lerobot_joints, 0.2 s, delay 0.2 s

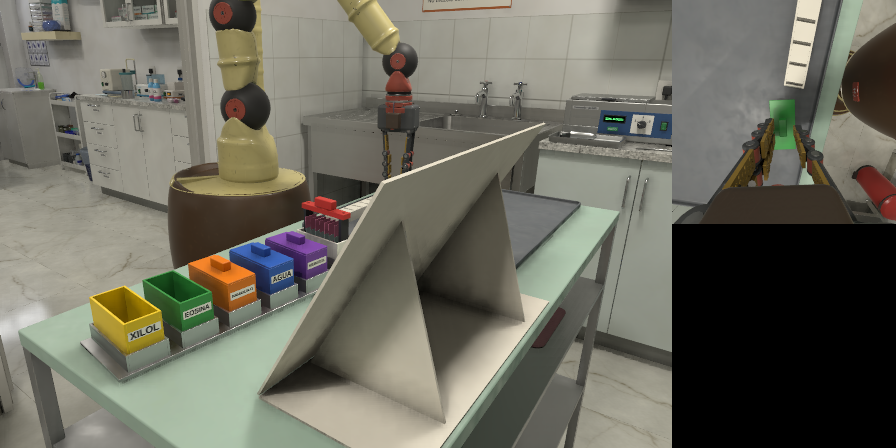R joints -2 -5 28 118 -1 38 101, 433 14 930, 1 -1 -100, -99 13 -1, 30. Torso joints 161. Base. Camera 654 -1190 1226, -28 90 -32, 95 30 0
{"j1.pos": -2.3, "j2.pos": -5.3, "j3.pos": 28.3, "j4.pos": 118.1, "j5.pos": -1.0, "j6.pos": 38.0, "j7.pos": 100.9, "grip.pos": 23, "t1.pos": 161.0, "forward.pos": 0.0, "left.pos": 0.0, "turn_left.pos": 0.0}

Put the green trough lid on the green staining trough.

{"j1.pos": -2.4, "j2.pos": -3.1, "j3.pos": 29.6, "j4.pos": 118.2, "j5.pos": -1.2, "j6.pos": 34.3, "j7.pos": 101.6, "grip.pos": 23, "t1.pos": 163.1, "forward.pos": 0.0, "left.pos": 0.0, "turn_left.pos": 0.0}
